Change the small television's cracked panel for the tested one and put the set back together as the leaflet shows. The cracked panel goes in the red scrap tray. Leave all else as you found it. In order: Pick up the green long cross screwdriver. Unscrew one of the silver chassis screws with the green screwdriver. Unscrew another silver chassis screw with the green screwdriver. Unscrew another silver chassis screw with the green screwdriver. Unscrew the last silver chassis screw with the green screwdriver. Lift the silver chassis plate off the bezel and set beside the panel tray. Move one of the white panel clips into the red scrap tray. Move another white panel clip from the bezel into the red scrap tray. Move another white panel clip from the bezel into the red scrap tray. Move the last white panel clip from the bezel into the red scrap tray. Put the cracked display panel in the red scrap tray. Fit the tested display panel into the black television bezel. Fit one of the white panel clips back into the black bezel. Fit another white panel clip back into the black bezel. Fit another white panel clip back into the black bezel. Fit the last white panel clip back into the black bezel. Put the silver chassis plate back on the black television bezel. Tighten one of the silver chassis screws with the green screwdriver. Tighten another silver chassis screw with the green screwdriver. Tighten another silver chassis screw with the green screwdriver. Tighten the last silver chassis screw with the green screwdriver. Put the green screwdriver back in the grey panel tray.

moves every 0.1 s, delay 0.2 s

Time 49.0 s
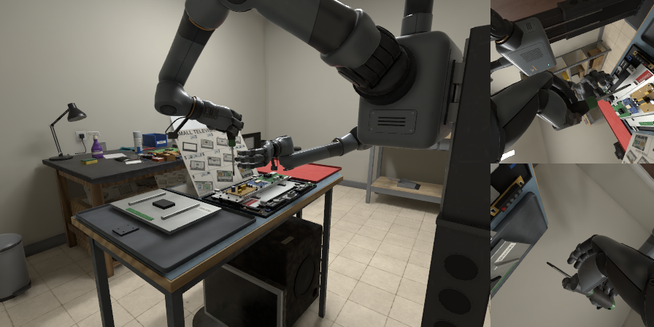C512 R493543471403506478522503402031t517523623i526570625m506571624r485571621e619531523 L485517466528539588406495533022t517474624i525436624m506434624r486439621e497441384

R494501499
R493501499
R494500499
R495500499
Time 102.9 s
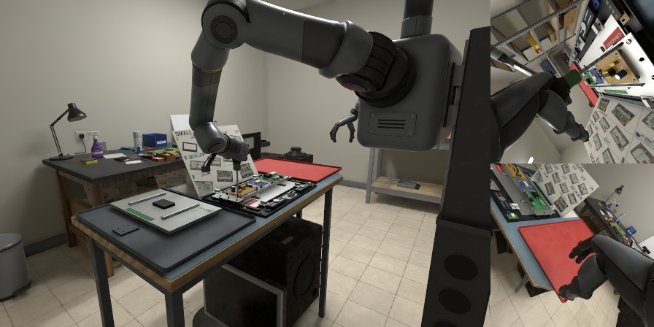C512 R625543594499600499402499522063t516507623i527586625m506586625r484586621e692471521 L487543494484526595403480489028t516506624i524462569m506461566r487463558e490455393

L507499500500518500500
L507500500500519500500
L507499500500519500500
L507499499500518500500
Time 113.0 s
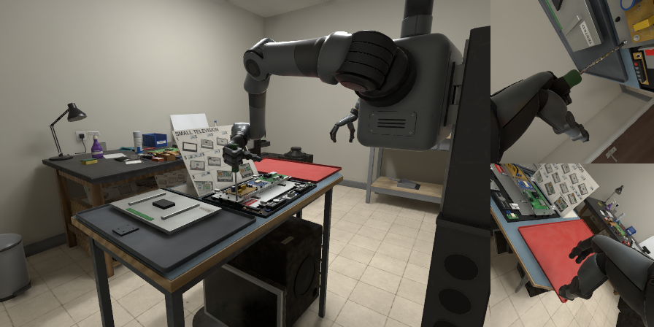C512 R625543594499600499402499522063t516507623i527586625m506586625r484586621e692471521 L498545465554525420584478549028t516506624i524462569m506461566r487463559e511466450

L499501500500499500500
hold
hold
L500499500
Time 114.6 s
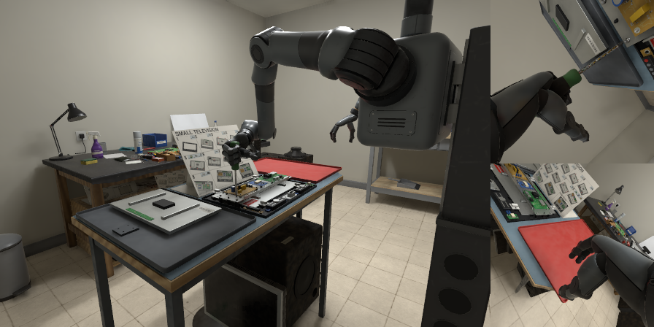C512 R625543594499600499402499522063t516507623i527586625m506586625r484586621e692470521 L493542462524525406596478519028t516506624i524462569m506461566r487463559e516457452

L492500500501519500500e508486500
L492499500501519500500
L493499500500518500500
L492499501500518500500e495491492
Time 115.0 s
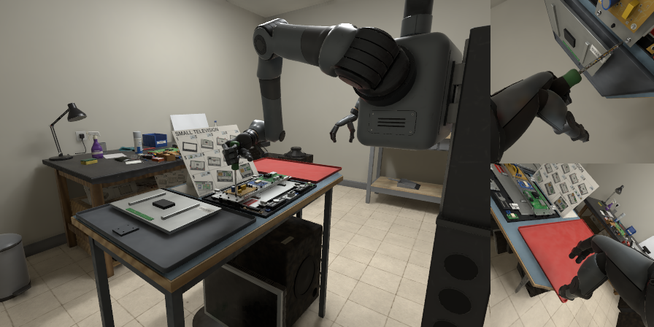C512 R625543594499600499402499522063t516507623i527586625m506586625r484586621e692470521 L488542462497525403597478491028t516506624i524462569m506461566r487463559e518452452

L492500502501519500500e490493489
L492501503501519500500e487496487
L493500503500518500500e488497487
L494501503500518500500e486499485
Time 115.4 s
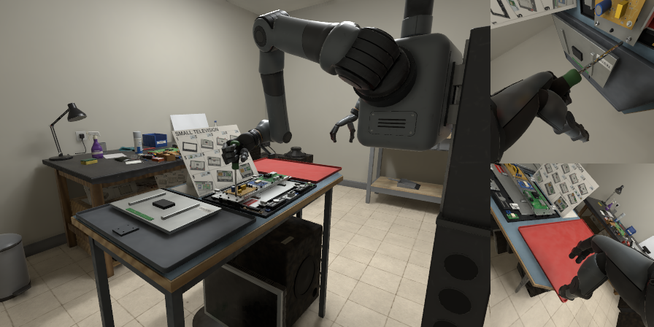C512 R625543594499600499402499522063t516507623i527586625m506586625r484586621e692471521 L484542463470525408591478465028t516506624i524462569m506461566r487463559e517447449

L493500504500519500500e482501482
L493500504500519500500e480503480
L493500504500518500500e479505478
L493500504500518500500e480506477
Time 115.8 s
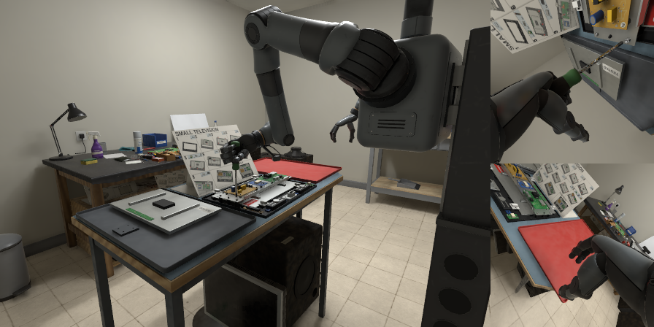C512 R625543594499600499402499522063t516507623i527586625m506586625r484586621e692471521 L480542465446525420577478441028t516506624i524462569m506461566r487463559e511447442

L494500505501519500500e481506476
L496500506501519500500e481508475
L496500507500518500500e482509474
L496500507500519500500e484509473
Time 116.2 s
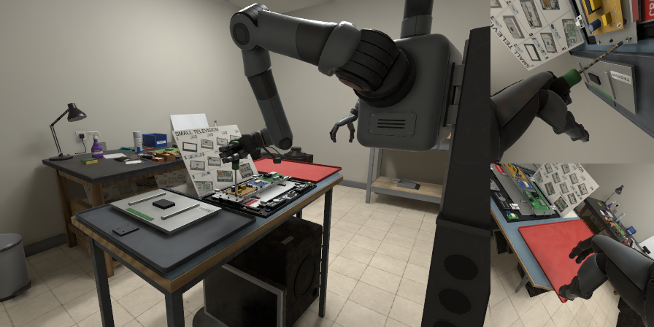C512 R625543594499600499402499522063t516507623i527586625m506586625r484586621e692471521 L476542468425525438558478421028t516506624i524462569m506461566r487463559e502449432

L496501506500519500500e485509471
L496501506500519500500e485510469
L497500507500519500500e487511467
L498499507500519500500e489511467
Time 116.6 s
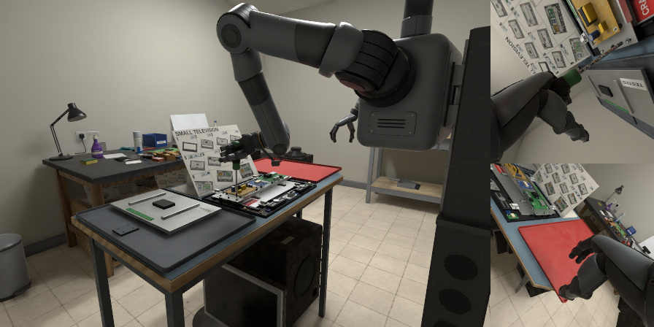C512 R625543594499600499402499522063t516507623i527586625m506586625r484586621e692471521 L474542472411526461533478408028t516506624i524462569m506461565r487463559e495453421

L499500508500519500500e491511466
L499500508500519500500e493511465
L499501507500517500500e494512466
L498500504500511500500e497507478
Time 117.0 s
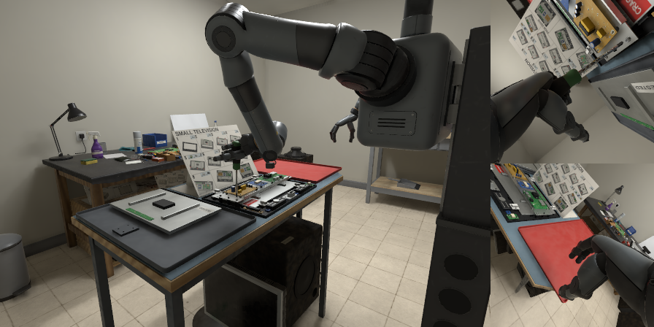C512 R625543594499600499402499522063t516507623i527586625m506586625r484586621e692471521 L473542477404525488506478403028t516506624i524462569m506462565r487463559e490458407

hold
hold
hold
L500500500
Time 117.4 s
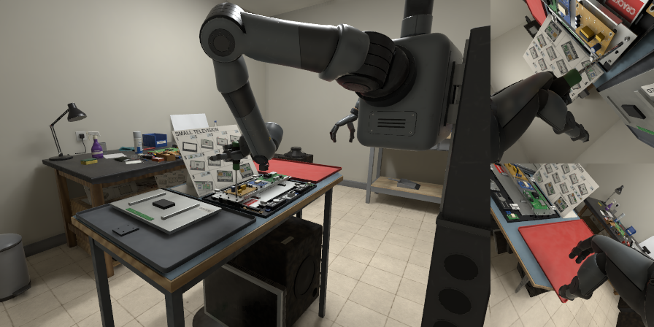C512 R625543594499600499402499522063t516507623i527586625m506586625r484586621e692471521 L473542479403525504490478403028t516506624i524462569m506462565r487463559e488461397

hold
L500500501501504500500e500502492
L501500505501512499500e499507478
L501499507500517499500e500510468
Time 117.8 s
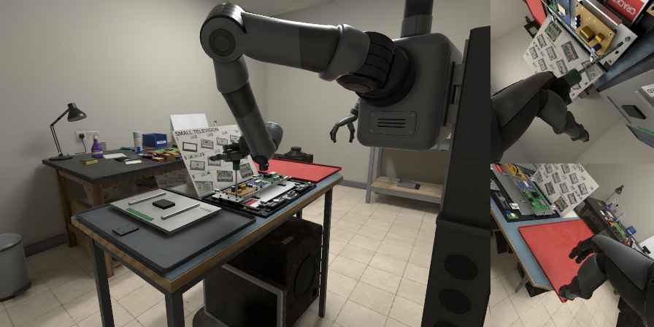C512 R625543594499600499402499522063t516507623i527586625m506586625r484586621e692471521 L473543479403525504490478403028t516506624i524462569m506462565r487463559e488461397

L501499507500519500500e502510468
L503501507500519500500e503512469
L504500507500519500500e503510472
L504499507500520500500
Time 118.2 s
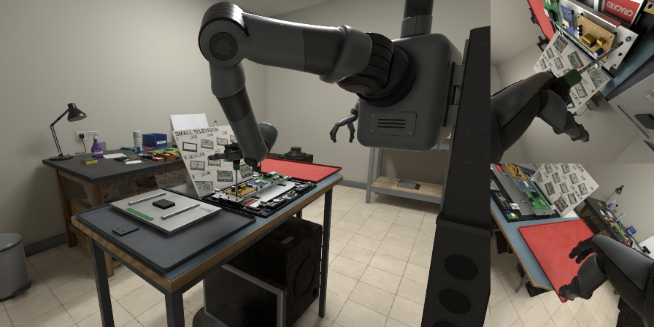C512 R625543594499600499402499522063t516507623i527586625m506586625r484586621e692471521 L473542483407525525469478407027t516506624i524462569m506462565r487463559e488465386

L503499506500520500500
L504500506500519499500
L505499506500519499500
L506500506500519499500e502496498
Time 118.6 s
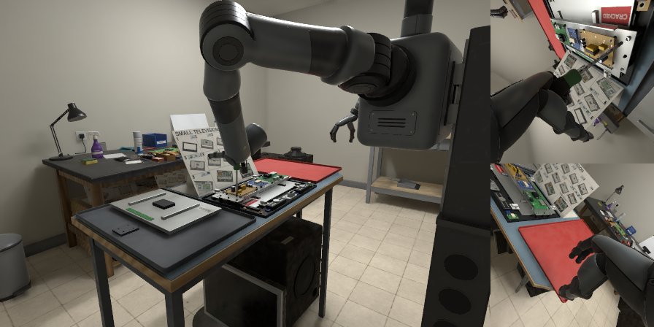C512 R625543594499600499402499522063t516507623i527586625m506586625r484586621e692470521 L475542487417525551444478420027t516506624i524462569m506462565r487463559e490467377

L505500506499519500500e500488507
L505500506499519500500e499481515
L505499505499519499500
L506500505499519499500
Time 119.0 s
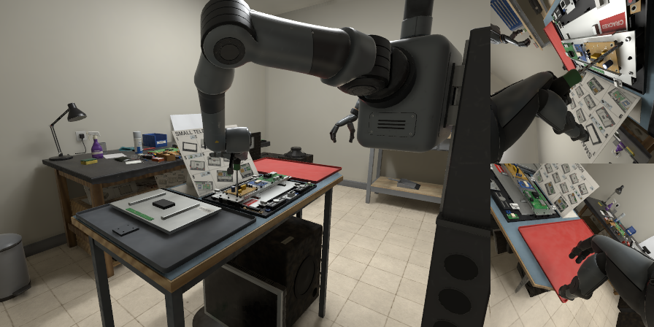C512 R625543594499600499402499522063t516507623i527586625m506586625r484586621e692471521 L478542490435524572424478438027t516506624i524462569m506462565r487463559e491466376

L507499504499519499500
L508499503499519500500
L507499502499518500500
L507500502499518500500
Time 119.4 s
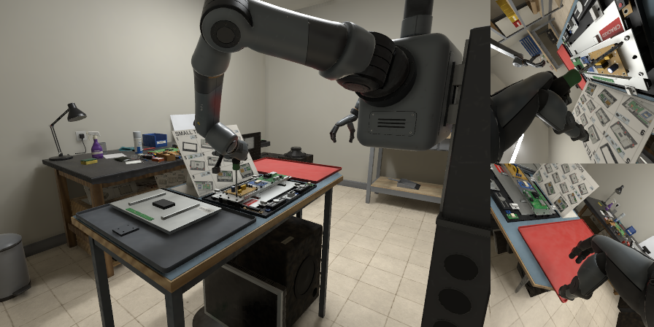C512 R625543594499600499402499522063t516507623i527586625m506586625r484586621e692471521 L482542493458525587410478463027t516506624i524462569m506462565r487463559e490457385

L508500502499519500500
L509500501500519500500
L508500501500518500500
L508501500500518500500
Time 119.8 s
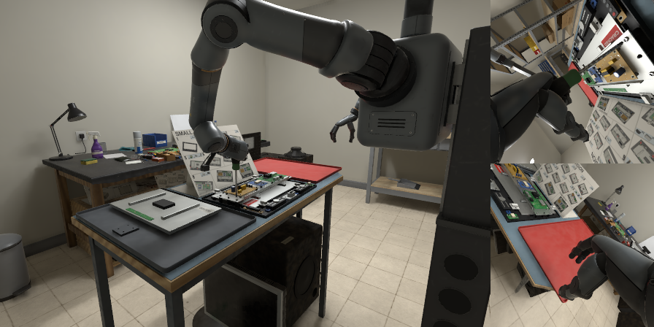C512 R625543594499600499402499522063t516507623i527586625m506586625r484586621e692471521 L486542494484525595403478490027t516506624i524462569m506462565r487463559e490455394

L507500499500519500500
L507500499500519500500
L508500499500518500500
L508500498499518500500
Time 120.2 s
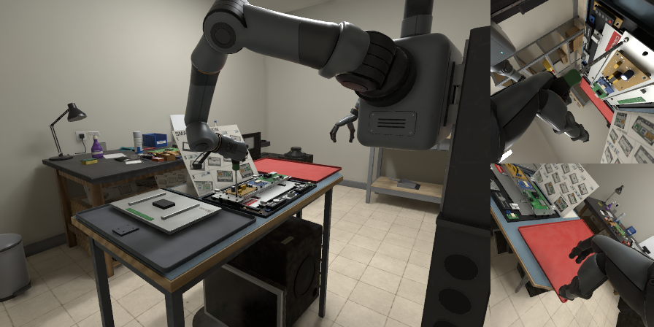C512 R625543594499600499402499522063t516507623i527586625m506586625r484586621e692471521 L491542494511525596404478517027t516506624i524462569m506462565r487463559e490456403

L508500497499518500500
L507500496500518500500
L507501495500519500500
L506501495500519500500
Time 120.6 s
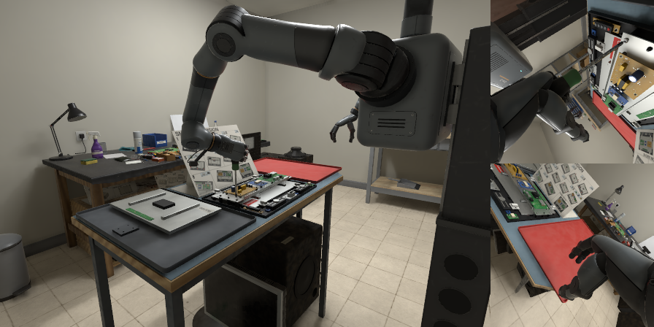C512 R625543594499600499402499522063t516507623i527586625m506586625r484586621e692471521 L495542493538526589413478543027t516506624i524462569m506462565r487463559e490459411

L505500496500518500500e506508525
L505500496500517500500e509506528
L505500496500517500500e510506527
L505499497500514500500e509505522
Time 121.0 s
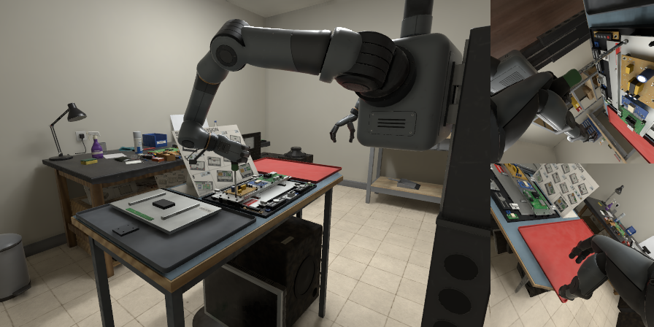C512 R625543594499600499402499522063t516507623i527586625m506586625r484586621e692470521 L499543490561525575428478566027t516506624i524462569m506462565r487463559e492463421

L504499497500510500500e507503517
L502500498500506500500
L501500499500503500500
hold
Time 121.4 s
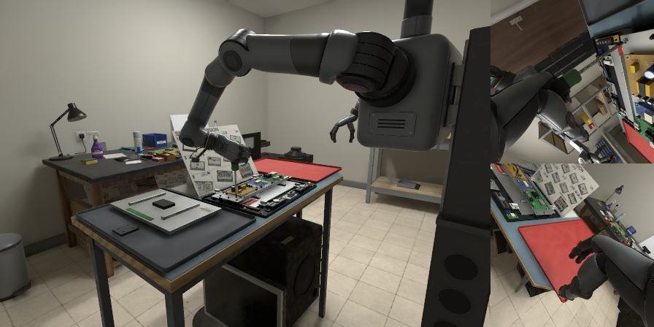C512 R625543594499600499402499522063t516507623i527586625m506586625r484586621e692471521 L501543488576525560444478580027t516506624i524462569m506462565r487463559e496465430

hold
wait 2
L501501499
L501503499
L501503499
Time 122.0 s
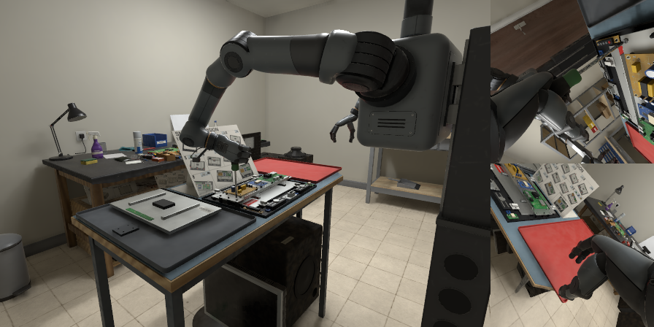C512 R625543594499600499402499522063t516507623i527586625m506586625r484586621e692471521 L502543488577525558446478581027t516506624i524462569m506462565r487463559e496465431

L501503499
L500503500500499500500
L499502502500496500500
L498501503500491500500
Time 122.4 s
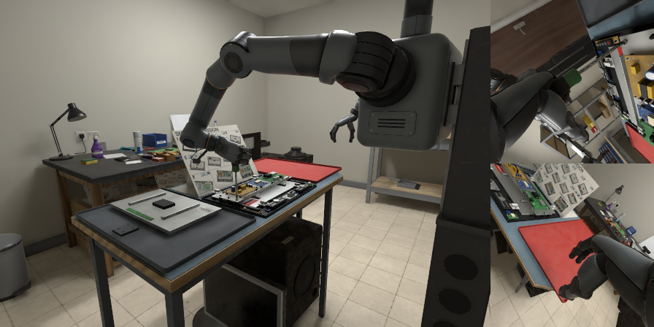C512 R625543594499600499402499522063t516507623i527586625m506586625r484586621e692471521 L502544488577525559446478581027t516506624i524462569m506462565r487463559e496466431

L496500504500486500500
L495500504500483500500
L494501504500481500500
L493501504500481500500
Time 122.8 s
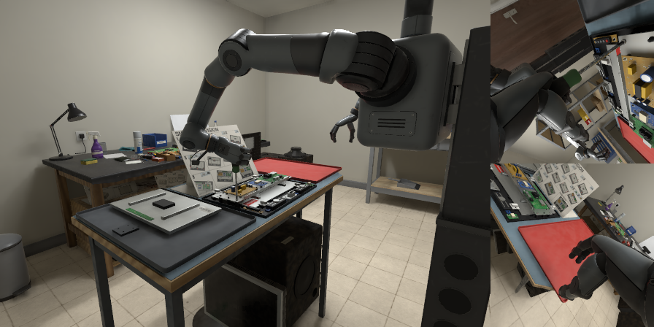C512 R625543594499600499402499522063t516507623i527586625m506586625r484586621e692471521 L501544490569525568436478573027t516506624i524462569m506462565r487463559e495464428

L493500504500481500500
L493500504501481499500
L493500503501481499500
L492500502500481500500
